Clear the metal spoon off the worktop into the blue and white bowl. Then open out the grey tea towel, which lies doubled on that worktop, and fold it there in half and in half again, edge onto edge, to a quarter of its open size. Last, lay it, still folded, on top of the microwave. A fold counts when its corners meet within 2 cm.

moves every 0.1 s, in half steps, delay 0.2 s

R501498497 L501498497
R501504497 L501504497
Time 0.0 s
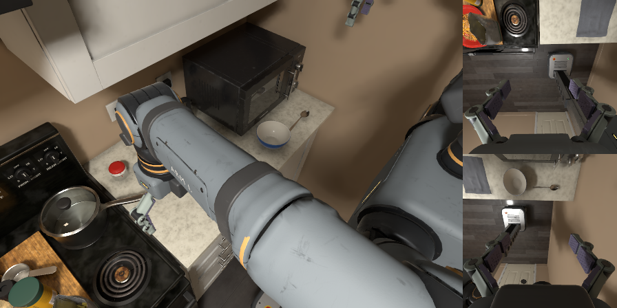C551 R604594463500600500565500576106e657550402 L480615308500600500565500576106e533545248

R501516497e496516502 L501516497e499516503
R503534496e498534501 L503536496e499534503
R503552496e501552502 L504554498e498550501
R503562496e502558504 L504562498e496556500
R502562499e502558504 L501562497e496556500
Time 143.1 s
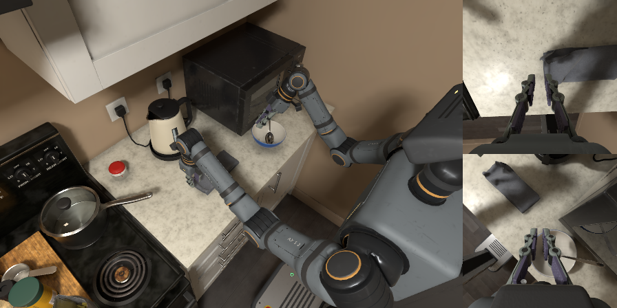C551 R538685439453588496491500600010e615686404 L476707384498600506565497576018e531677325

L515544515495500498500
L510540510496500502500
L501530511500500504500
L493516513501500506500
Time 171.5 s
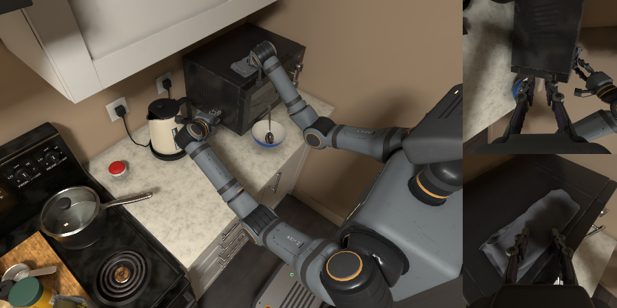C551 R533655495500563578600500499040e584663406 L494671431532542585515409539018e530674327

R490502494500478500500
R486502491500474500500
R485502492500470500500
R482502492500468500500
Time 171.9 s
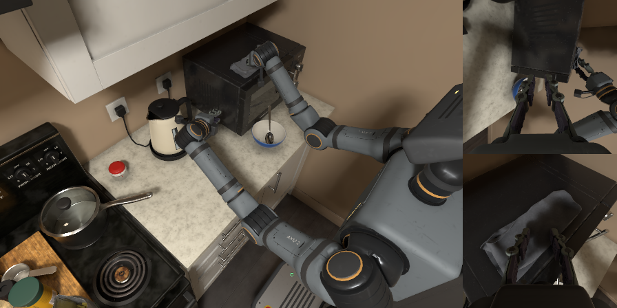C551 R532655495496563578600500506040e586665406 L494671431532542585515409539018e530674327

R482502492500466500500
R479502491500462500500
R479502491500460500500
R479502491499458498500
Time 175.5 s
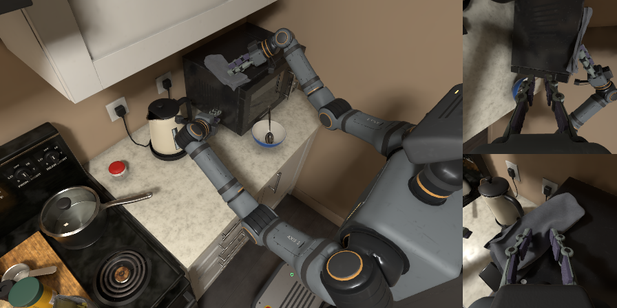C551 R509655484421561508509500600039e598656421 L494671431532542585515409539018e530674327

R492500489
hold
hold
hold
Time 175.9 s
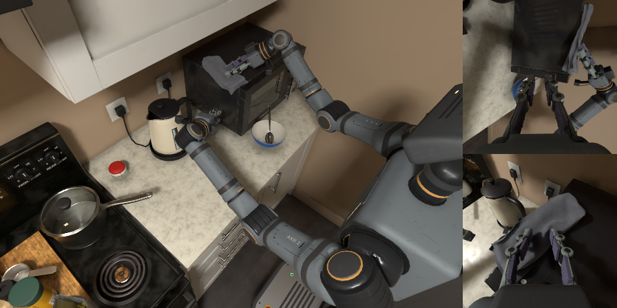C551 R506655481421561508509500600039e597657420 L494671431532542585515409539018e530674327

hold
R502502499
R506502503
R508502507
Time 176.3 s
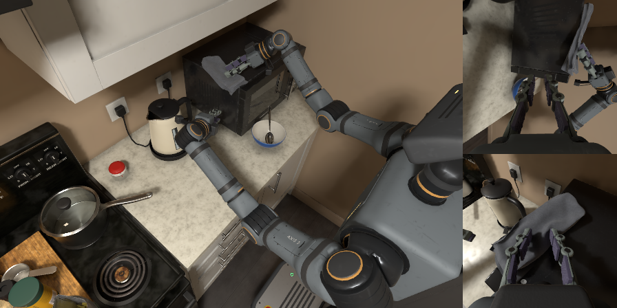C551 R506655481421561507509500600039e597657420 L494671431532542585515409539018e530674327

R511502508
R512502510
R512502510
R512502510
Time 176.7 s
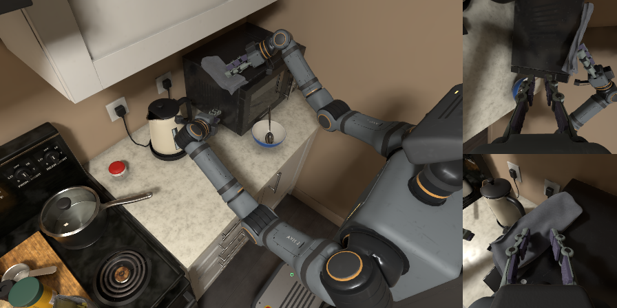C551 R507655482421561507509500600040e598656420 L494671431532542585515409539018e530674327

R512502510
R512502510
R513502511
R510502510
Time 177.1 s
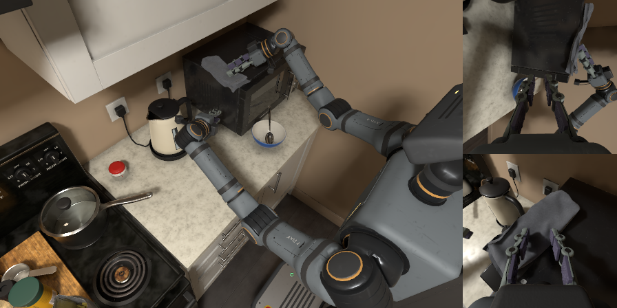C551 R509655483421561507509500600040e599655421 L494671431532542585515409539018e530674327

R510502510
hold
hold
hold
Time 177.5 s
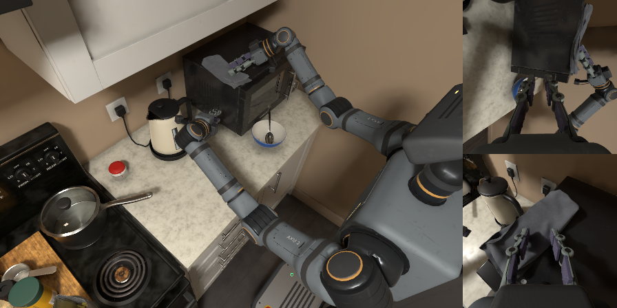C551 R510655485421561507509500600040e599655422 L494671431532542585515409539018e530674327

R502502499
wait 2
R500502496
R496502493
R494502489
R493502488
R491502487
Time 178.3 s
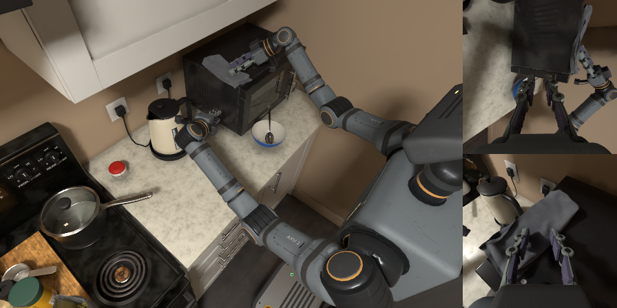C551 R511655486421561507509500600040e600654422 L494671431532542585515409539018e530674327

R491502487
hold
hold
hold
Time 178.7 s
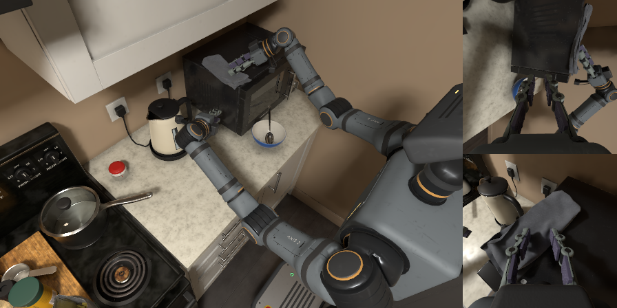C551 R510655485421561507509500600040e599655421 L495671431532542585515409539018e530674327

hold
hold
R502502499
R506502503
R509502509
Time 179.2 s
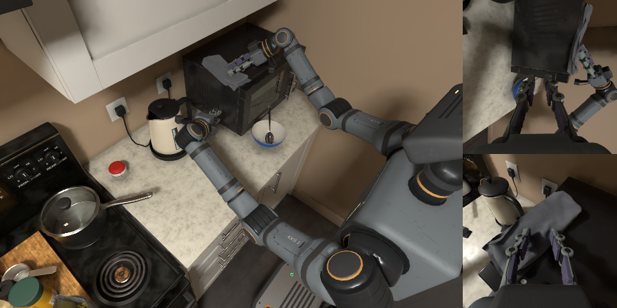C551 R509655484421561507509500600040e599655421 L494671431532542585515409539018e530674327

R512502510
R512502510
R513502511
R513502511
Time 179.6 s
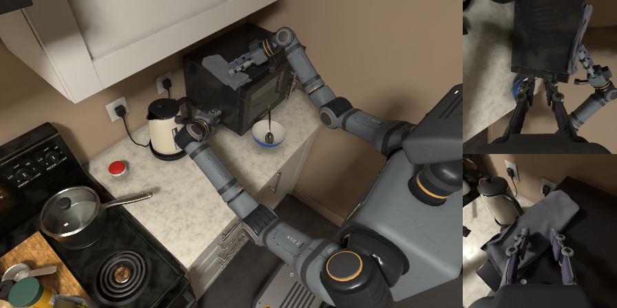C551 R510655486421561507509500600040e599655422 L494671431532542585515409539018e530674327

R514502513
R513502511
R513502511
R513502511
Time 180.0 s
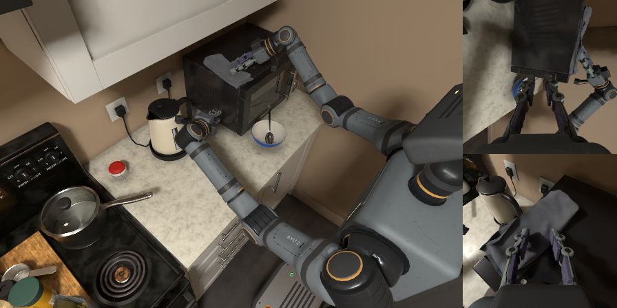C551 R512655488421561507509500600040e600654423 L494671431532542585515409539018e530674327

R511502512
hold
R506502503
hold
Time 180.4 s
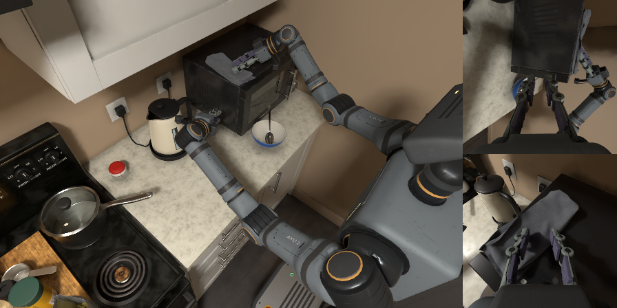C551 R514655490421561507509500600040e601653424 L494671431532542585515409539018e530674327

hold
hold
R501494497
R503488496501500497490
R505482488501494497490
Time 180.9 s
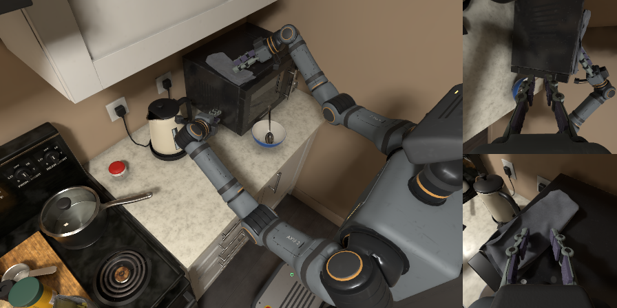C551 R514655490421561507509500600040e602652424 L494671431532542585515409539018e530674327

R507482476500488500500
R512484462494482501495
R512492455487480500500
R510500463484484500500
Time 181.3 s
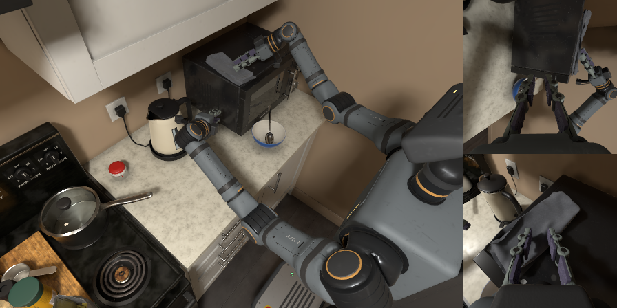C551 R515653489421561504505500600029e601651424 L494671431532542585515409539018e530674327

R506508477
R502512490
R502512495498500501508
R501506493500500500500
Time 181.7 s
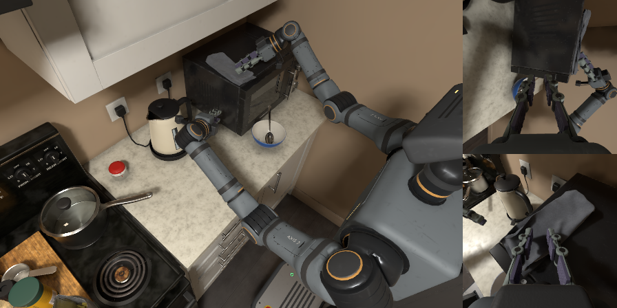C551 R516653484421561493497507600027e602651425 L494671431532542585515409539018e530674327

R502502490502500499514
R501502488504500498500
R500504487504500500506
R500504487504500500500
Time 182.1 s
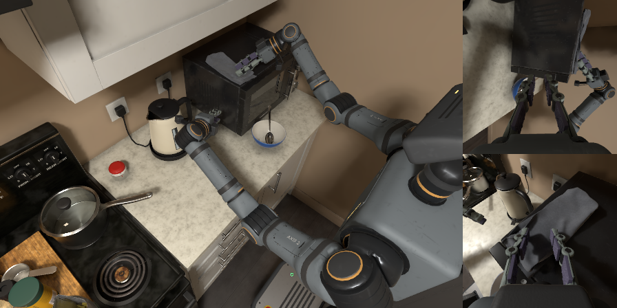C551 R517654483421561493497507600041e603652425 L495671431532542585515409539018e530674327

R501502486504500500506
R500502487506500499500
R500504487506500499500
hold
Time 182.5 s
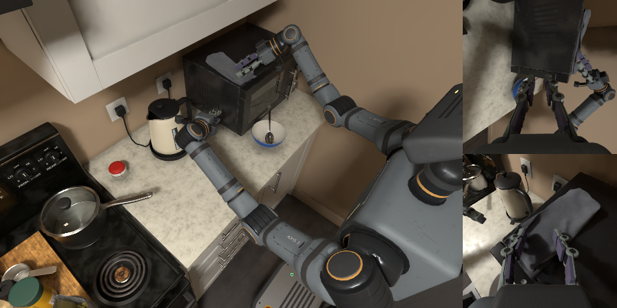C551 R516654482421561495497504600051e603655424 L494671431532542585515409539018e530674327

R500502491
hold
hold
hold
R494502489500498500500
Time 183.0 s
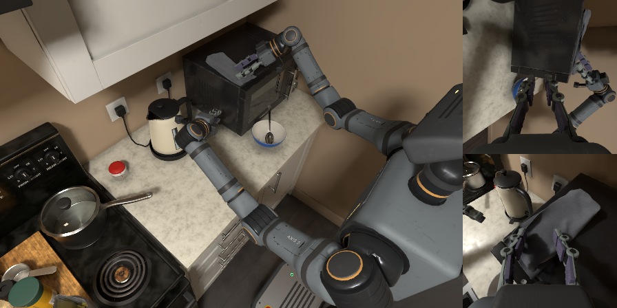C551 R516655481421561497497501600052e604657423 L495671431532542585515409539018e530674327

R489502483500496500500
R484502479500494500500
R482502478499494498500
R482502478497494499500
R482502478497494499500
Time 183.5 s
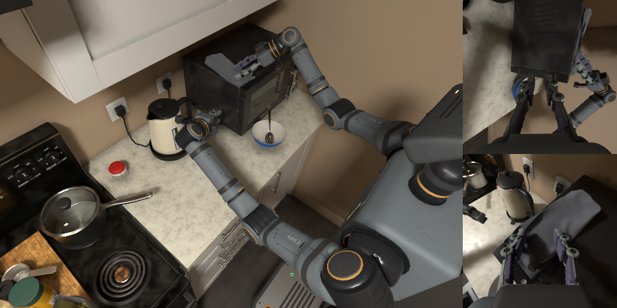C551 R515655479421561495495501600052e603657423 L495671431532542585515409539018e530674327

R483500477497492499500
R483500477
R482500478499494498500
R482502480500494500500
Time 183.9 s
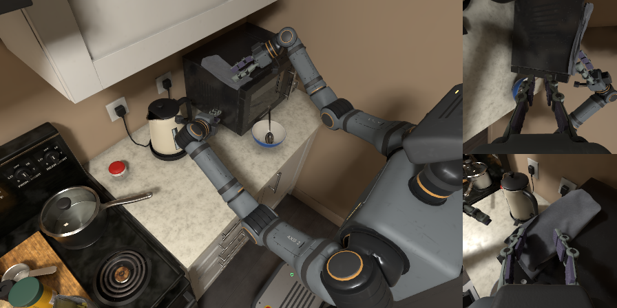C551 R512655476421561492492502600052e601656422 L494671431532542585515409539018e530674327

R487502484
hold
hold
hold
